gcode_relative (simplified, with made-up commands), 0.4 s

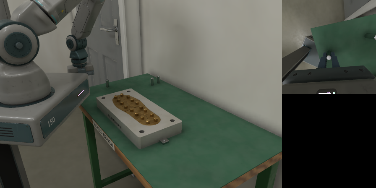R 61 381 811, -1 0 -100, 82 57 0, 15. Base. Camera 531 -580 1231, -18 90 -40, 98 18 -4

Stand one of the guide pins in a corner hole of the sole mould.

G91 G1 X36.0 Y-28.3 Z46.0 A0.0 B0.0 C-3.0 S0.4
